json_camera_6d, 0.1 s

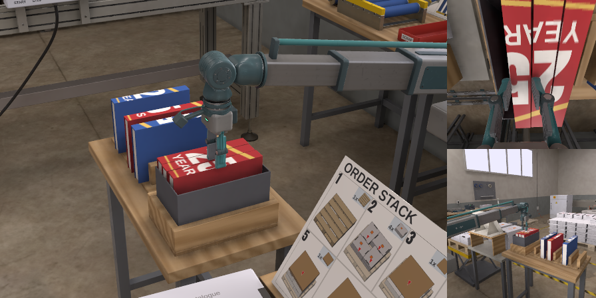R -18 21 1468, -1 87 50, -44 -45 77, 33. Camera 935, 1 -87 -50
{"arm": {"position": [-0.018, 0.021, 1.468], "rotation": [-0.896, 0.210, -0.391, -0.444, -0.452, 0.774], "gripper": 0.033}}

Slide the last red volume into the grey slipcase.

{"arm": {"position": [-0.018, 0.013, 1.464], "rotation": [-0.896, 0.210, -0.391, -0.444, -0.452, 0.774], "gripper": 0.048}}
